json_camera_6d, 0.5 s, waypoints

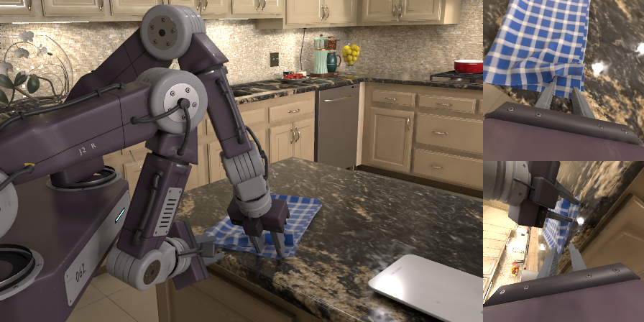R -59 180 938, 39 9 92, 38 89 -25, 26. L 62 187 988, 23 71 67, 90 10 -42, 38. Camera 480, -3 -96 -28
{"right": {"position": [-0.059, 0.180, 0.938], "rotation": [0.838, -0.446, -0.315, 0.380, 0.890, -0.252], "gripper": 0.026}, "left": {"position": [0.062, 0.187, 0.988], "rotation": [0.364, -0.701, 0.614, 0.902, 0.100, -0.420], "gripper": 0.038}}

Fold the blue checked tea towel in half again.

{"right": {"position": [-0.060, 0.180, 0.938], "rotation": [0.838, -0.447, -0.315, 0.380, 0.890, -0.252], "gripper": 0.026}, "left": {"position": [0.057, 0.189, 0.991], "rotation": [0.365, -0.698, 0.616, 0.902, 0.102, -0.419], "gripper": 0.020}}
